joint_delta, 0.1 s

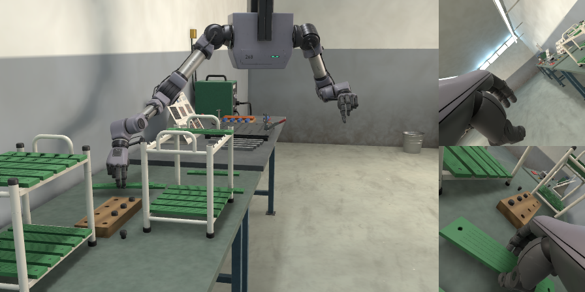R joints 15 40 53 56 -41 -28, 480 -626 44, 1 0 -100, 100 -9 1, 37, tips 14 17 124, 22 68 126, 5 69 125, -12 42 56, -28 40 51. L joints -36 27 136 7 -21 12, 393 284 272, 62 -11 -78, -74 24 -63, 43, tips 15 -18 124, 23 -76 126, 5 -75 126, -11 -40 66, -27 -38 60. Torso joints 598. Base. Camera 2190 -466 556, -97 12 -21, 12 99 0

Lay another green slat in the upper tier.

R493504513498497510485t502524495i499488497m500489496r500501500l500500499 L500499500501500498499t500500500i500500500m500500500r500499499l500500499 B500500500
